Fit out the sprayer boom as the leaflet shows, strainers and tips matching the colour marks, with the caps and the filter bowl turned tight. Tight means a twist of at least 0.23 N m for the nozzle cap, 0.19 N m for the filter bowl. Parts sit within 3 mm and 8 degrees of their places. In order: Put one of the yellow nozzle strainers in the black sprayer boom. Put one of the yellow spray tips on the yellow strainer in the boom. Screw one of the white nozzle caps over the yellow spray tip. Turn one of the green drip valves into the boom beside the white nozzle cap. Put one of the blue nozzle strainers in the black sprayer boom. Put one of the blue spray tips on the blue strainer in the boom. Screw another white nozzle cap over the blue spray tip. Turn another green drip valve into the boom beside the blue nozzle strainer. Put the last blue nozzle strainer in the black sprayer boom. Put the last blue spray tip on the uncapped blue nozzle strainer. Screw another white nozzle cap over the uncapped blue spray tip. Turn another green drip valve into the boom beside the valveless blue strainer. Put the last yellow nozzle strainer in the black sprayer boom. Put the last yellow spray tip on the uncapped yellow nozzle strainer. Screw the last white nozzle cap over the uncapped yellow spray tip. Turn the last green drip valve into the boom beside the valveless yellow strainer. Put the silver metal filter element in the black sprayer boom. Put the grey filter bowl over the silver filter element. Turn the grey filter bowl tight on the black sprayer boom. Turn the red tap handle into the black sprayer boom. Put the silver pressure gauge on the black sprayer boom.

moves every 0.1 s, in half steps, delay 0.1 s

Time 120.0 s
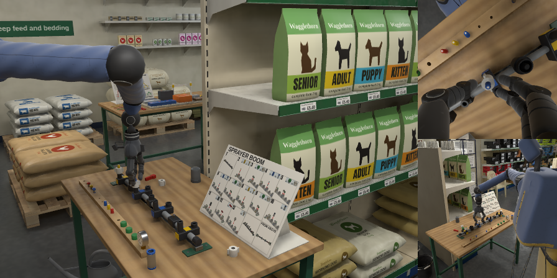C516 R422653633500600500507500600040t500468676i515532677m485531678e439524535

R496446489500476500500t500502500i500498500m500498500
R496460480498470500500t500495501i500502501m500503501
R496480470498466500500
R497494466500464500500
R499500464500462500500
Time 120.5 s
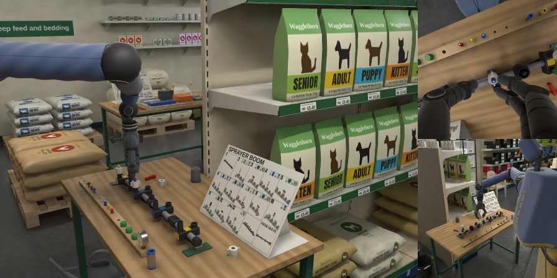C516 R422644627500600500477500597039t500468676i515530678m485530678e437522527

R498502462500462500500
R498502460500464500500
R498502460500464500500e490500463
R496502462500462500500
R496502462500462500500
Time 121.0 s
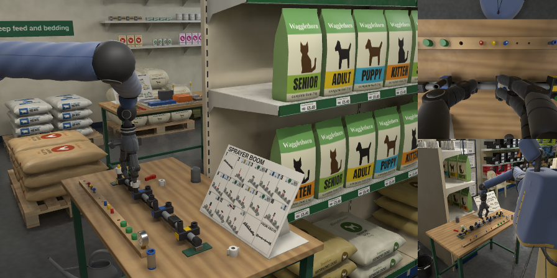C516 R422645618500600500448500586040t500468676i515530678m485530678e435521519

R497502464500464500500
R498502462500464500500e489498466
R498502462500464500500
R498502462500462500500
R496504462500462500500
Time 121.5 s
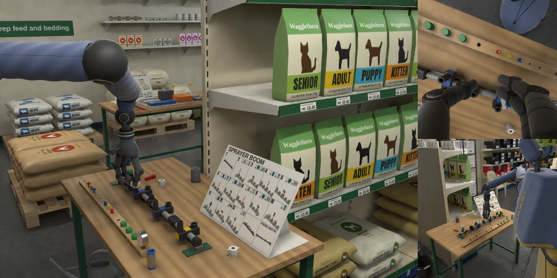C516 R422646609500600500422500563040t500468676i515530678m485530678e432520510

R496502462500464500500
R498502462500464500500e487496466
R498502462500462500500
R498502462500464500500
R496504462500464500500
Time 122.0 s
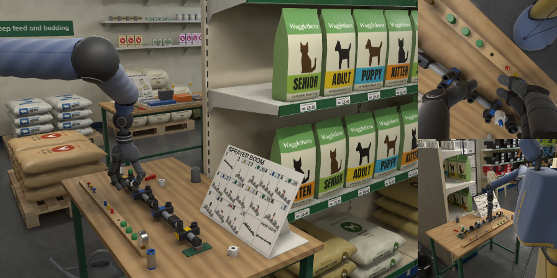C516 R422648599500600500405500532040t500468676i515530678m485530678e428518501

R496502462500464498500
R496502462500462498500e483494467
R496502462500462500500
R498504462500464500500
R499502464500464500500
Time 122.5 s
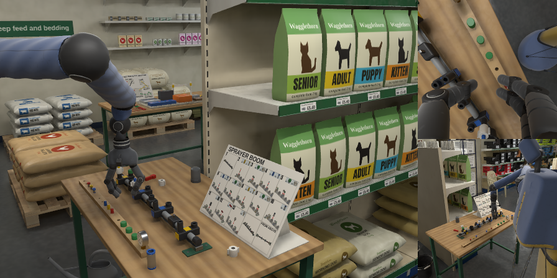C516 R421649588500600500400500495040t500468676i515530678m485530678e423515491

R498504462500464500500e483492469
R497504464500464500500
R497508466500464500500
R497516466500466500500
R498520472500470500500
